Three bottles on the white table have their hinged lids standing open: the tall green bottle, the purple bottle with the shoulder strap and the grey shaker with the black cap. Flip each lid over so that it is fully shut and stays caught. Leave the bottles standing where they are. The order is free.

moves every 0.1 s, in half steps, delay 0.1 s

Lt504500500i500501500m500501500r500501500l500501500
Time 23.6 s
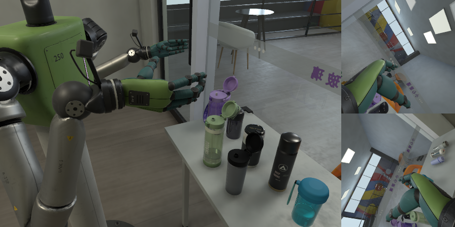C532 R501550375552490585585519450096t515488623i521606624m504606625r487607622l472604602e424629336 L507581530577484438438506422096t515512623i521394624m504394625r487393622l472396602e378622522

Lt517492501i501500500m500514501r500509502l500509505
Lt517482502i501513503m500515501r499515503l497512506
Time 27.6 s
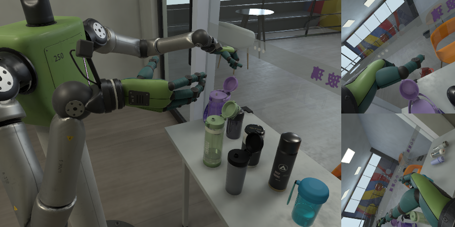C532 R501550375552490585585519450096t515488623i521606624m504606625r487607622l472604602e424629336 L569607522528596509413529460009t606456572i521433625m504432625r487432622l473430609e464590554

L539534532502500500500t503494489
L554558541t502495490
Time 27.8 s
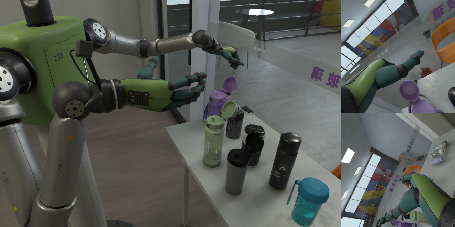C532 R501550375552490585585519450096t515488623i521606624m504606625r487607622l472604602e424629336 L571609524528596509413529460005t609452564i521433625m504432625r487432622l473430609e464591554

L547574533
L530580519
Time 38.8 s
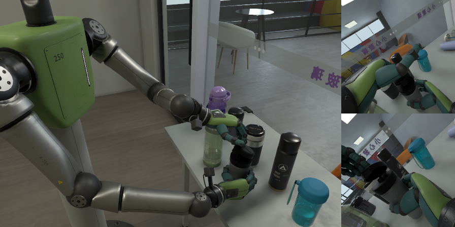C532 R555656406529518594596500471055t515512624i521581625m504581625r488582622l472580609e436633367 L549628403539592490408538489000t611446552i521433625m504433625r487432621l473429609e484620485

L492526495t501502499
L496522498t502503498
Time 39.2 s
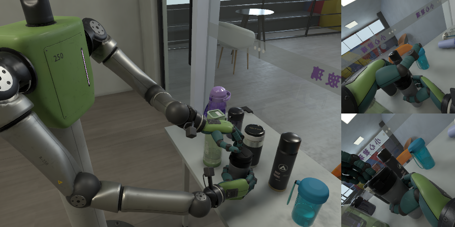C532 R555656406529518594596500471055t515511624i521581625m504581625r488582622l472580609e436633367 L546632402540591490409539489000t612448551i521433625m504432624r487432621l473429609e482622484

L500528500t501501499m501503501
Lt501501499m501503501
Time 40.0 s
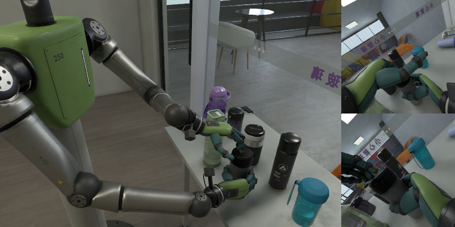C532 R556656406529517594596500471056t516512625i521583626m504582626r487582622l472580609e436633367 L546634402540591491408539489038t608468576i521413626m504416624r487414622l472413609e481622484

Rt498497500i500501500m500502500r500503500l500503500 L495458506504510498500t416537535i500488499m500470496r501485499l500487494e519482514
R500500498t499498500i500502500m500503500r500503500l500503500 L491454507504512496500t439522513i500494499m500493500
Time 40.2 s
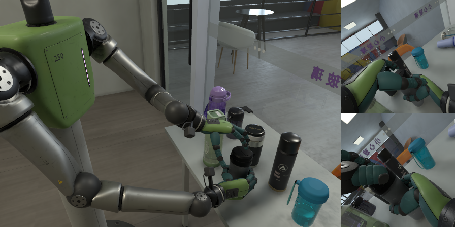C532 R556656406529517594596500471058t515509625i521583625m504582625r487583622l472581609e436633367 L546630403539591491408539492085t562497618i521401626m504393624r488397621l471402606e482621485

Rt500495500i500506501m500506500r500506500l500507500 L487456509504514496500i500495499m500503502r500498501
R500500498t500490500i500510500m500510500r500510500l501510499 L483458512506514497500t492503499m500509502
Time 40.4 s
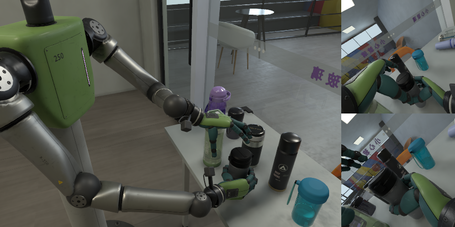C532 R556656406529517594596500471063t514507625i521585626m504585626r487586622l472584609e436633366 L544624404541591490409541499096t519512623i521396625m504388624r488394621l472399604e484619488

R498500496t501486500i500514500m500514500r500514500l500512497 L478462516506514497500t496501499m500506501
R499498494t501484499i500516499m500517500r500517500l500512495 L474464518506514497500t498500500
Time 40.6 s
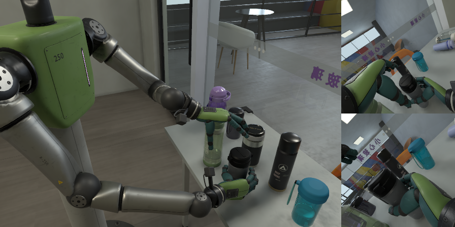C532 R556656405529517594596500471074t514502625i521591626m504591626r487592622l473591609e436633366 L542621405541591491409542503096t517512623i521394624m504392625r488393621l473399604e485619489

R497498488t501489498i500512498m500513499l499511495 L472466517506514497500t498500500
R493494473 L472468517506514497500
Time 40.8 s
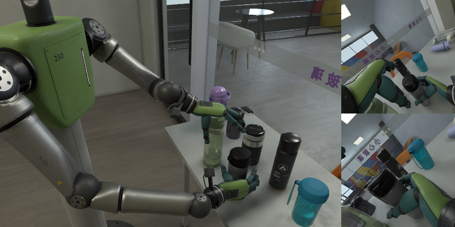C532 R555656405529518594596500471096t515491624i521602625m504602626r487603622l472598605e436633366 L540617407542590490410543509096t515513623i521394624m504394625r488393622l473399604e485618492

R486488454l500504498 L472468519506514497500e509486529
R480480436i500501500m500501500l500502499 L476470516504512496500e510484525
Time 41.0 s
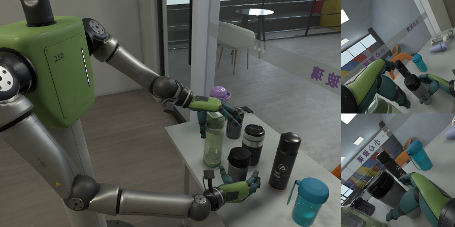C532 R554655401529518594596500471096t515489623i521605624m504606625r487606622l472603603e435633364 L537614409543590490411544515096t515512623i521394624m504394625r488393622l473399604e486617495

R477472423 L485476511504508498500
R476462417 L492488503502504500500
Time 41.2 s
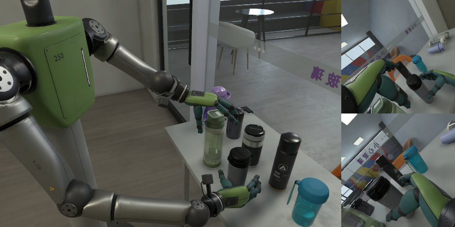C532 R552652394529518594596500471096t515488623i521606624m504606625r487606622l472604602e433634360 L534611411543590490413545519096t515512623i521394624m504394625r488393622l473399604e487615498

R476452417
R478450432 L500500500
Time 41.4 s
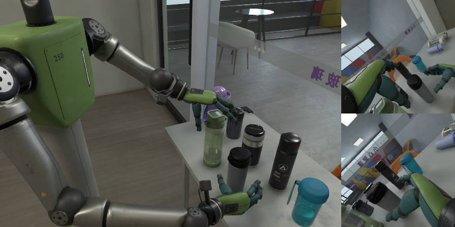C532 R549648384529518594596500471096t515488623i521606624m504607625r487606622l472605602e430634354 L534610411543590490413544520096t515512623i521394624m504394625r488393622l473399604e487614499

R485454450
R493472473
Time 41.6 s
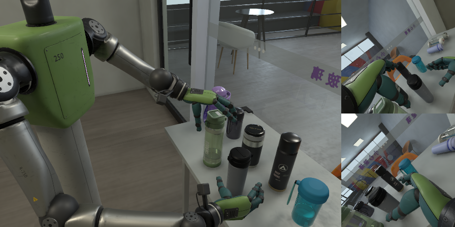C532 R547642378529518594596500471096t515488623i521606624m504607625r487606622l472605602e427633348 L534610411543590490413544520096t515512623i521394624m504394625r488393622l473399604e487614499

hold
R500498500
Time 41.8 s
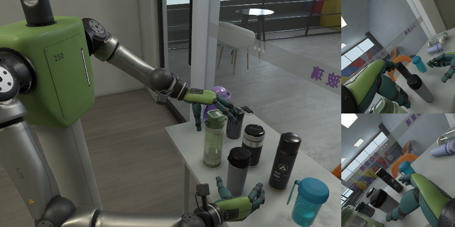C532 R546640376528518594596500471096t515488623i521606624m504607625r487606622l472605602e426633345 L534610411543590490413544520096t515512623i521394624m504394625r488393622l473399604e487614499

hold
hold
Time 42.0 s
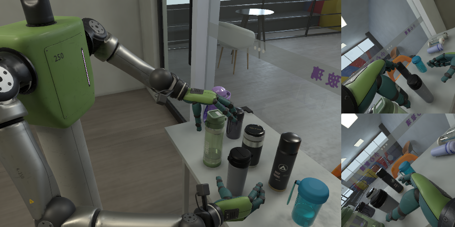C532 R546640376528518594596500471096t515488623i521606624m504607625r487606622l472605602e426633345 L534610411543590490413544520096t515512623i521394624m504394625r488393622l473399604e487614499

hold
hold
